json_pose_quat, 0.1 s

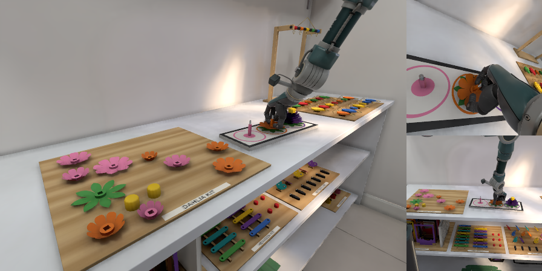R 316 -576 22, 11 8 -99, 73 -68 3, 14, tips 17 26 106, 18 67 107, 6 44 72, -10 41 64, -21 40 58. Base. Camera 100 158 261, 54 -77 -35, -82 -57 -2
{"arm": {"position": [0.316, -0.576, 0.022], "rotation": [0.014, -0.913, -0.401, -0.068], "gripper": 0.014, "thumb": [0.017, 0.026, 0.106], "index": [0.018, 0.067, 0.107], "middle": [0.006, 0.044, 0.072], "ring": [-0.010, 0.041, 0.064], "little": [-0.021, 0.040, 0.058]}, "base": [0.000, 0.000, 0.000]}

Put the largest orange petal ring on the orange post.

{"arm": {"gripper": 0.011, "thumb": [0.017, 0.029, 0.105], "index": [0.018, 0.066, 0.107], "middle": [0.006, 0.044, 0.069], "ring": [-0.010, 0.041, 0.061], "little": [-0.020, 0.039, 0.056]}}
